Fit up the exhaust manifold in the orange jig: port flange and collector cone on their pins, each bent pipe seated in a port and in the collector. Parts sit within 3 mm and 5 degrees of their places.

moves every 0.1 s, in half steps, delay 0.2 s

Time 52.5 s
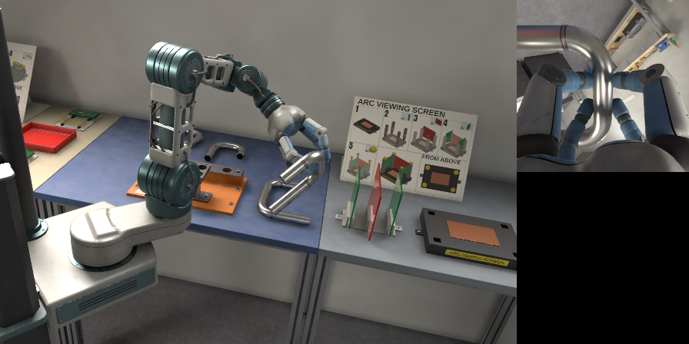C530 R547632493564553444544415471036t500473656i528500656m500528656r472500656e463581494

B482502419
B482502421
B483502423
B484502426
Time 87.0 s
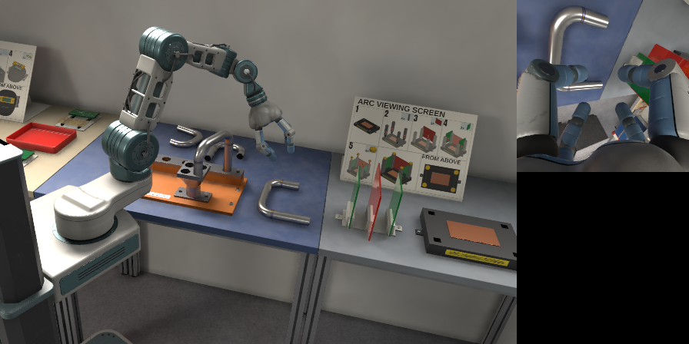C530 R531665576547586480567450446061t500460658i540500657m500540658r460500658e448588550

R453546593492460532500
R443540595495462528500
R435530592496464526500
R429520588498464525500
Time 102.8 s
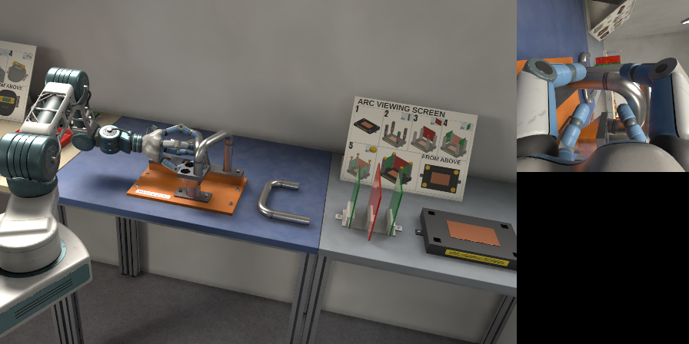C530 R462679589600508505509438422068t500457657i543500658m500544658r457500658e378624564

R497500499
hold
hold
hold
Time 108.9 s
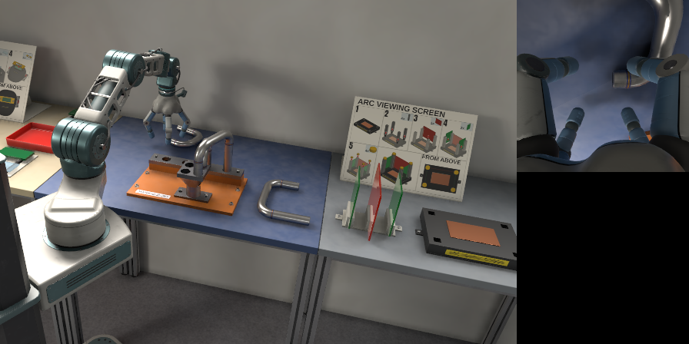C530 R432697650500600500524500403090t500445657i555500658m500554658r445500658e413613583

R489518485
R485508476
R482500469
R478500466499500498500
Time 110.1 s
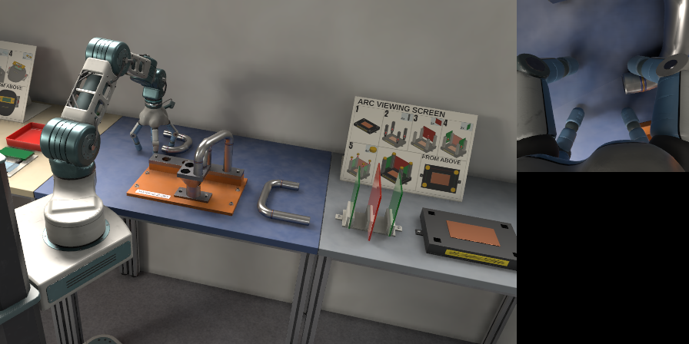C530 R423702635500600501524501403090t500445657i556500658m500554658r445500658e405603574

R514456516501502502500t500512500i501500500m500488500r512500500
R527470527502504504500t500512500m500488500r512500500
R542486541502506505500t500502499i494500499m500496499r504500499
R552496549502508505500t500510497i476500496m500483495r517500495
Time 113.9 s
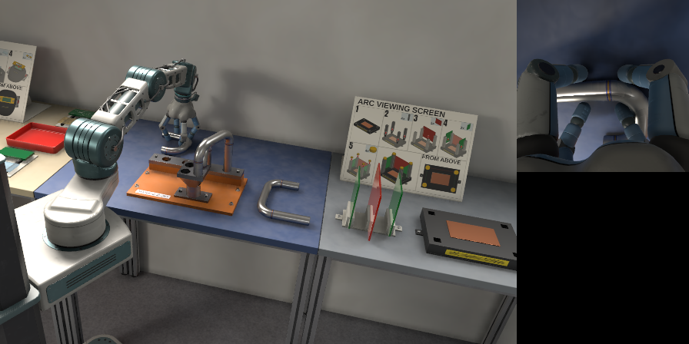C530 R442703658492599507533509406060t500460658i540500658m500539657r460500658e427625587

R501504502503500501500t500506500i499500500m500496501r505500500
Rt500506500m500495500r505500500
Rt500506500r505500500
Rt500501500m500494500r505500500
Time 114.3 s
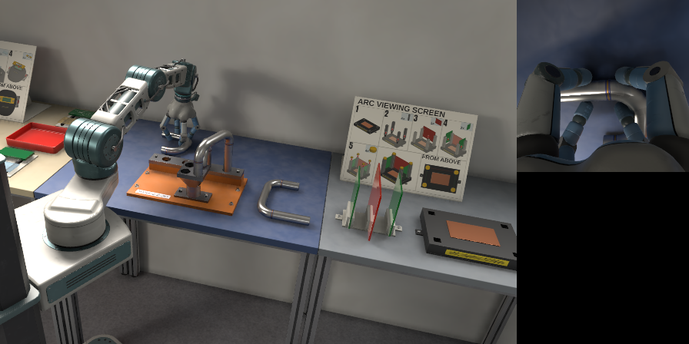C530 R442702658492599507533509406051t500468658i536500658m500538658r467500658e427625586

Rm500494500r501500500
Rt500499499m500495500r500500499
Rm500494499
hold
Rm500495500
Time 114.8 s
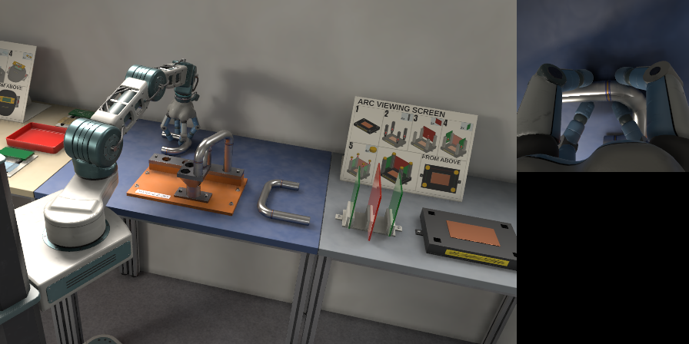C530 R442703658492599507533510406045t500469658i536500658m500532658r468500658e427625586

R499504503m500496500
Rm500499500
Rt500510496i484500494m500486494r515500494
Rt500520491i469500486m500472485r529500486
Rt500526487i460500478m500463477r538500478
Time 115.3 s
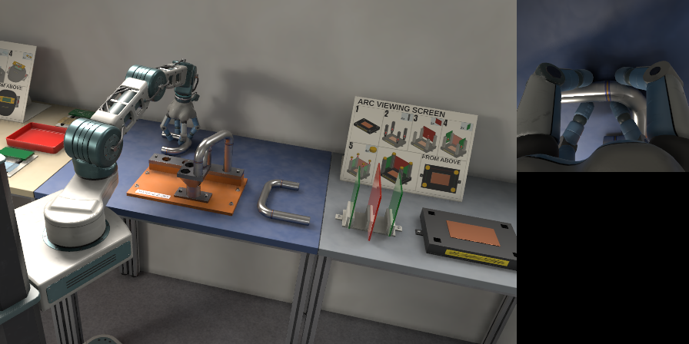C530 R442703658492599507533510406041t500469657i535500658m500529657r468500657e427625586

Ri462500479m500466479
R500500500r535500480
R500492500
R501480497
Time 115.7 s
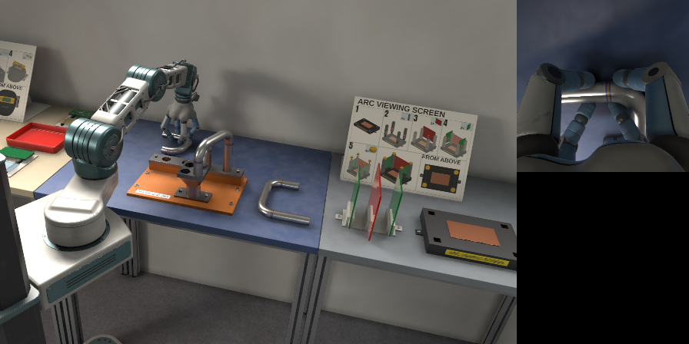C530 R442703658491599508533510406034t500472656i532500657m500524656r472500656e427625586

R502460495
R502446490
R500442491
R496450491
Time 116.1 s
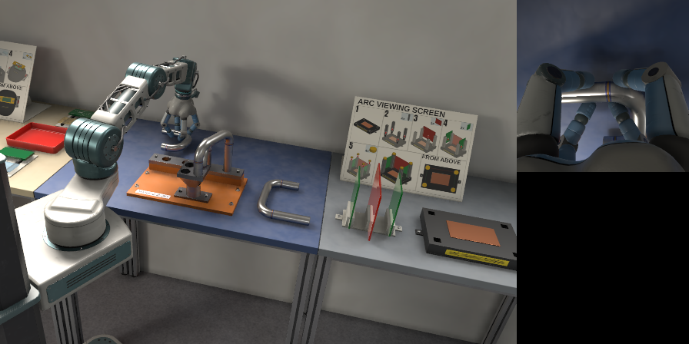C530 R442698658491599508533511406034t500472656i532500657m500524656r472500656e427623585

R495464493
R497476497
hold
R501496497
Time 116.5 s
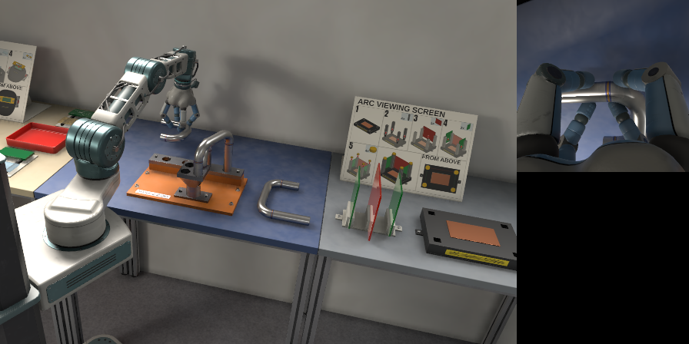C530 R442689657491599508533511406034t500472656i532500657m500524656r472500656e428618583

hold
hold
hold
R499496498500498496500i463499479r534499481
R498494495503494488500
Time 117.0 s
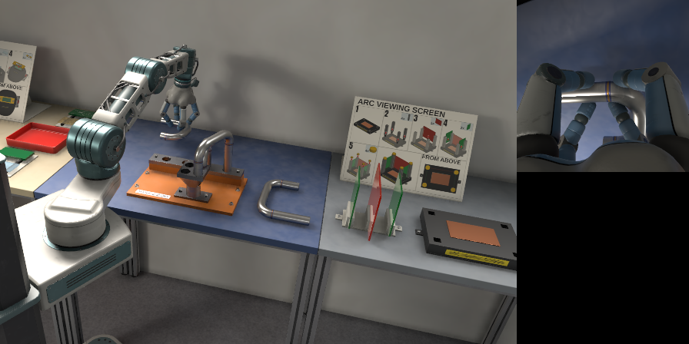C530 R442688657491599508533510406034t500472656i532500657m500524656r472500656e428617583

R494486485509488476500
R494480476513484464500
R497476469514480452500i463499479r533499481
R498474466513478446500i463499479r533499481
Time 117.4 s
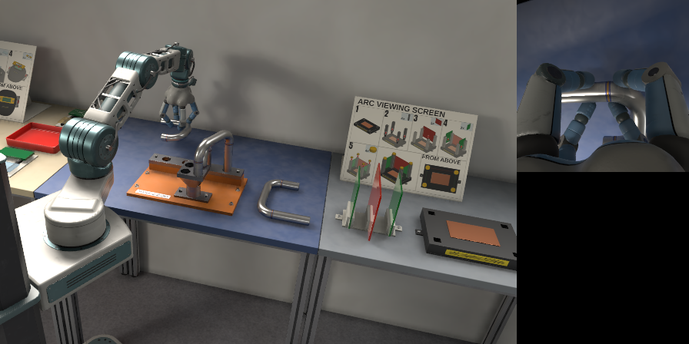C530 R442687656498599512538511408034t500472656i531500657m500524656r472500656e420612580

R497474464513480444500i463499479r533499481
R499474463510480443500i463499479r533499481
R500474465507480440500t500523488i463499479r533499481
R498474466505482441500i463498479r533498481
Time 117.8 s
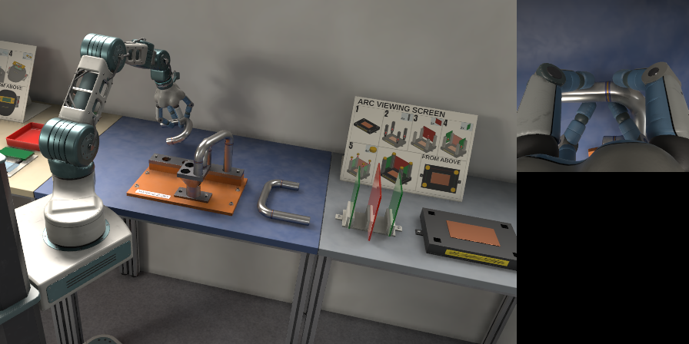C530 R442682650529592526555506416034t500472656i531500656m500524656r473500656e400599569

R495476465503484442500i463498479r533498481
R499478463500486441500i463498479m501467479r532498481
R501478467499488439500i463498479m501467479r532498481
R502478469499490439500i463498479m501467479r532498481
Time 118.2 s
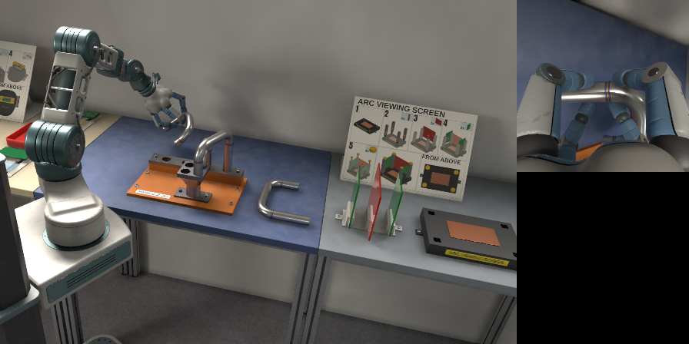C530 R443677643558572537564486425034t500472656i531500656m500524656r473500656e387594562

R500476470498492440500i463498479m501467479r532498481
R499476468496494441500i463498479m501467479r532498481
R499478474496498445500i463498479m501467479r532498481
R501484482497500453500i463498479m501467480r532498482
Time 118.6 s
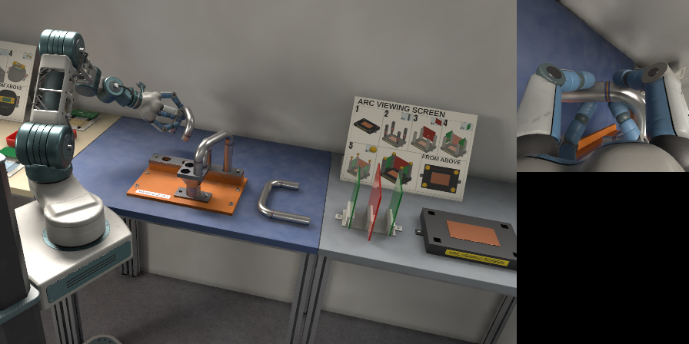C530 R444672637580543542559460429033t500472656i531500656m500524656r473500655e377598563

R501490488497500469500i463498479m501467480r532498482
R500492491498500481500i463498479m501467480r532498482
R501496493498500490500i463498479m501467480r532498482
R501498497i463498479m501467480r532498482
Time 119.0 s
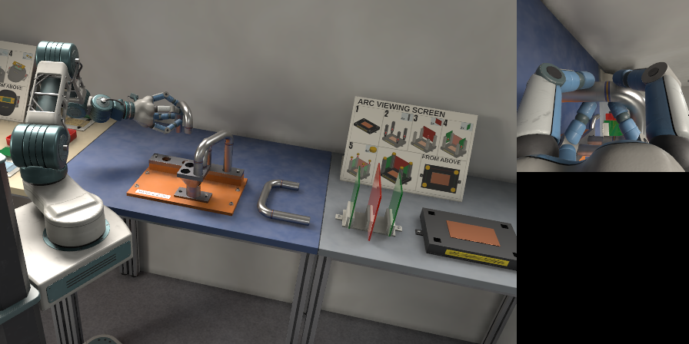C530 R444668633589516543544442431033t500472656i531500656m500524656r473500655e371608570

R502500499499500498500i463498479m501467480r532498482
Ri463498479m501467480r532497482
Ri463497479m501467480r532497482
Ri463497479m501467480r532497482 B496500500
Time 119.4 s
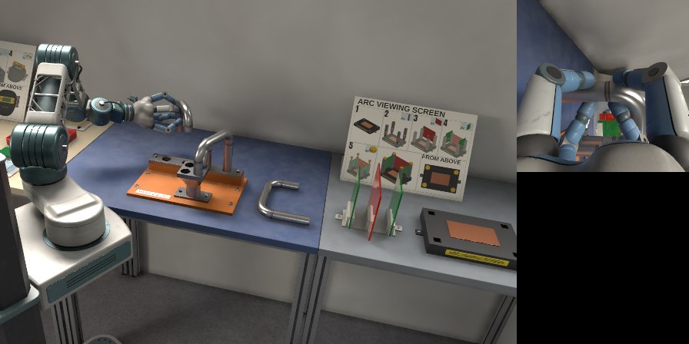C530 R444667632589512543541440431033t500472656i531500656m500524656r473500655e370610571

Ri463497479m501467480r532497482 B484500500
Ri463497479m501467480r532497482 B469500500
Ri463497479m501467480r532497482 B457500501
Ri463497479m502467480r531497482 B451500501
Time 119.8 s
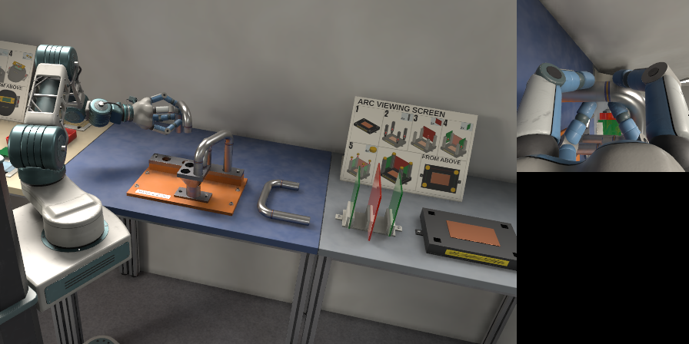C530 R443668630589512543541440431033t500472656i531500656m500524656r473500655e369610569

Ri463497479m502467480r531497482 B452500500
Ri463497479m502467480r531497482 B460500500
Ri463497478m502467479r531497482 B472500500
Ri463497478m502467479r531497482
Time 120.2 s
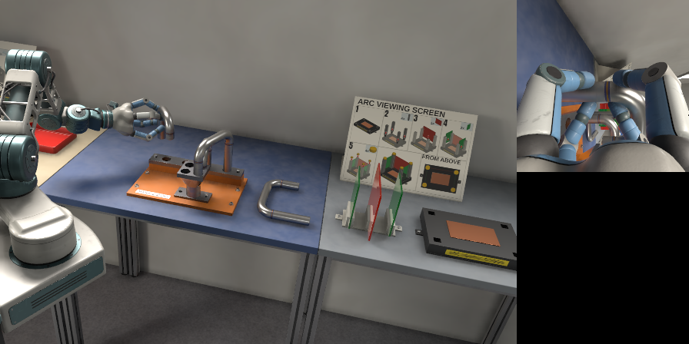C530 R430667613589512543541440431033t500472656i531500656m500524656r473500655e356610553

Ri463497478m502468479r531497482
Ri463497479m502468480r531497483
Ri463497479m502468480r531497483
Ri463497479m502468480r531497483
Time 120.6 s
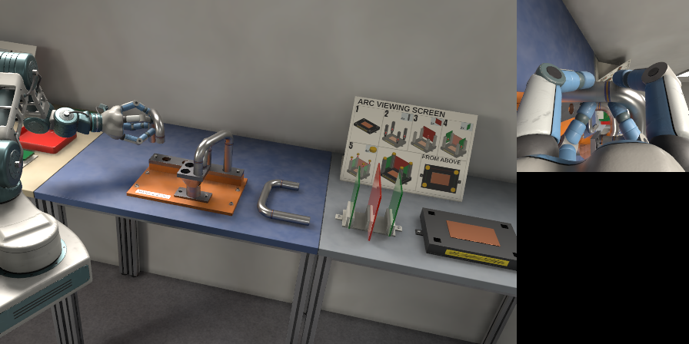C530 R426667608589512543541440431033t500472656i531500656m500524656r473500655e352610547

Ri463497479m502468480r531497483
Ri463497479m502468480r531497483
Ri463497479m502468480r531497483
Ri463497479m502468480r531497483
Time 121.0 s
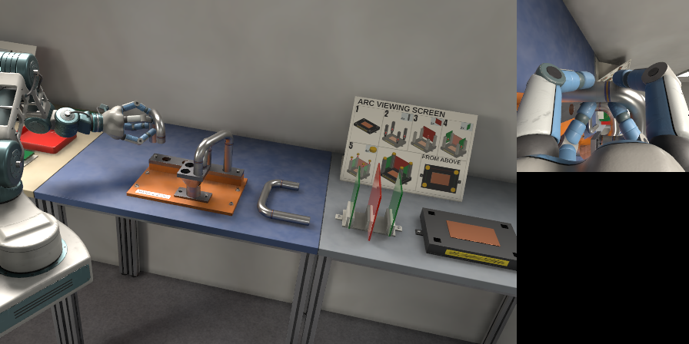C530 R426667608589512543541440431033t500472656i531500656m500524656r473500655e352610547

Ri463497479m502468480r531497483
Ri463497479m502468480r531497483
R505500496i463497479m502468480r531497483
R516502491500502500500i463497479m502468480r531497483
R534506483498508501500i463497479m502468480r531496483
R554510474498512501500i463497479m502468480r531496483
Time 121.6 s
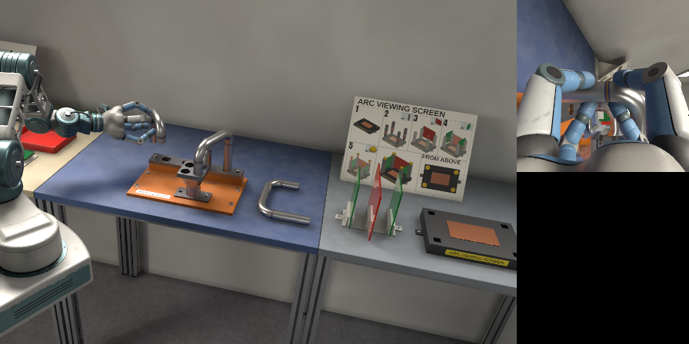C530 R426667608589512543541440431033t500472656i531500656m500524656r473500655e352610547

R571514467498514501500i463497478m502468480r531496483
R583516459498516501500i463497478m502468480r531496483
R583516459498516501500i463496478m502468480r531496483
R575516463498514501500i463496478m502468480r531496483
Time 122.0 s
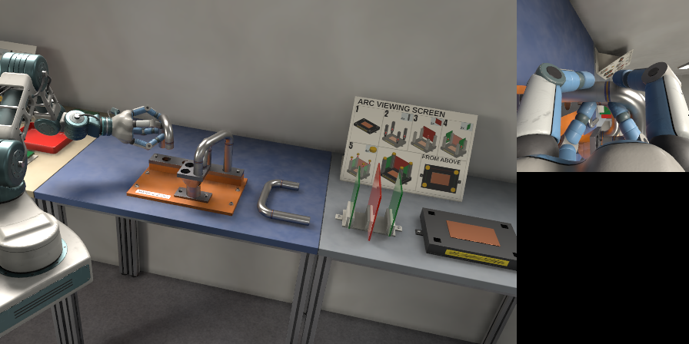C530 R437669603592513536536440429033t500472656i531500656m500524656r473500655e358611549

R557514471498510501500i463496478m502468480r531496483
R537510479498506501500i463496478m502468480r531496483
R519504487i463496478m502468480r531496483
R507502495500502500500i463496478m502468480r531496483
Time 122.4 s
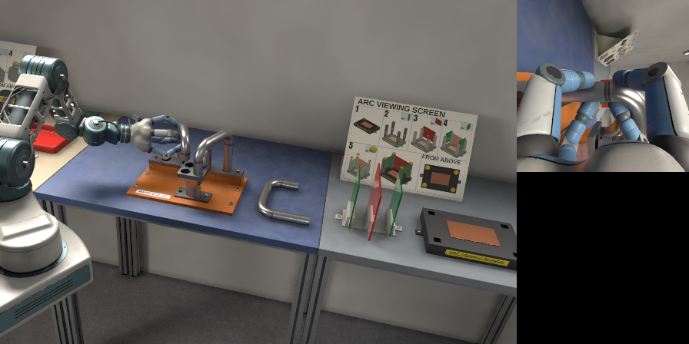C530 R453673595595514527530440426033t500472656i531500656m500524656r473500655e368612552

Ri463496478m502468480r530496483
Ri463496478m502468480r530496483
Ri463496478m502468480r530496483
Ri463496478m502468480r530496483
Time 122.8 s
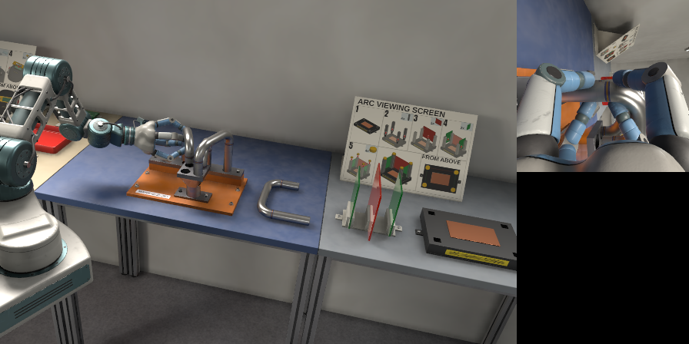C530 R455674594596514525528440426033t500472656i531500656m500524656r473500655e370613552

R500500500i463496478m502468480r530496483
R500504500i463496478m502468480r530496483
R502508499498502501500i463496478m502468480r530496483
R504508500i463496478m503468480r530496483
R504510500i463496478m503469480r530496483
R502512499i463496478m503469480r530496483
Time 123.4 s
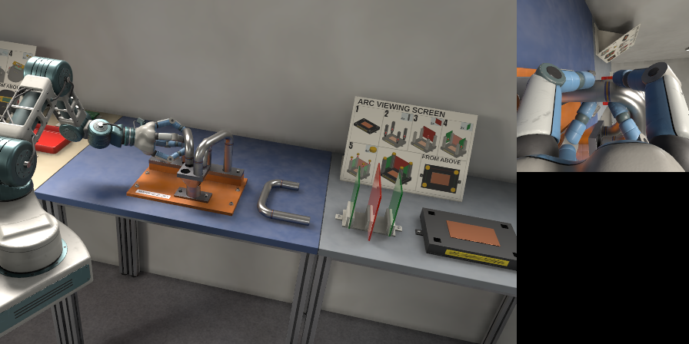C530 R455675594596515524528440426033t500472656i531500656m500524656r473500655e370614553

R500512500i463496478m503469480r530496483
R499510503i463496478m503469481r530496483
Ri463496478m503469481r530496484
R498502501i463496478m503469481r530496484
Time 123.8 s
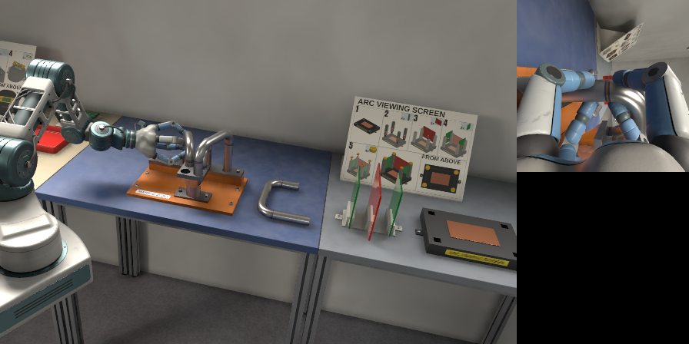C530 R456678594596515524528439426033t500472656i531500656m500524656r473500655e371616554

Ri463496478m503469481r530496484
Ri463496478m503469481r530495484
Ri463496478m503469481r530495483
Ri463496478m503469481r530495484
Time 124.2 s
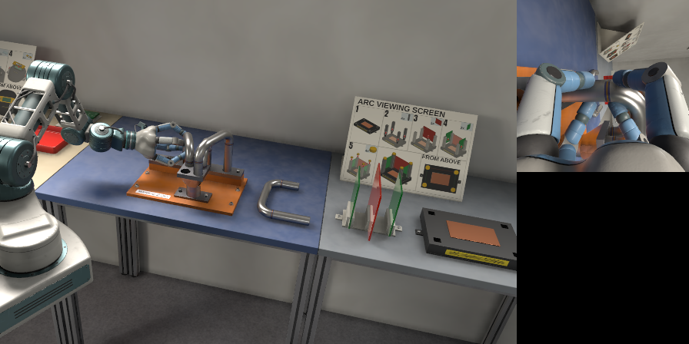C530 R456679594596515524528439426033t500472656i531500656m500524656r473500656e371616555

Ri463496478m503469481r530495484
R500500500i463496478m503469481r530495484
R500504500i463496478m503469481r530495484
R500508500i463496478m503469481r530495484
R500510500i463496478m503469481r530495484
R499508498t500512495i480497491m502483492r516497493
Rt500499500i500500499m500499500r500500499
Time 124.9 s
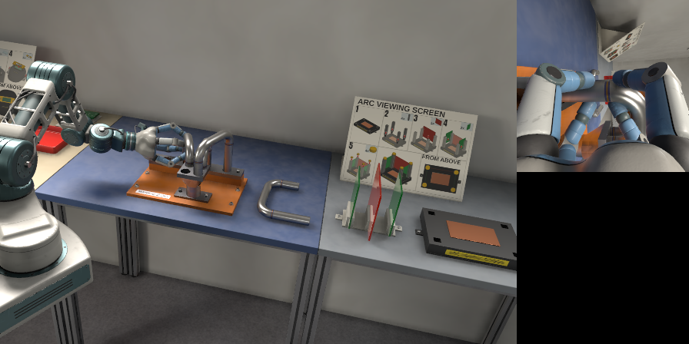C530 R456680594596515524528439426033t500472656i531500656m500524656r473500656e371617555

Rt500498500i502500500m500502500r498500500
Rt500496500i504500500m500504500r496500500
Rt500492500i507500500m500512500r491500501
Rt500490501i508500500m500514500r489500501
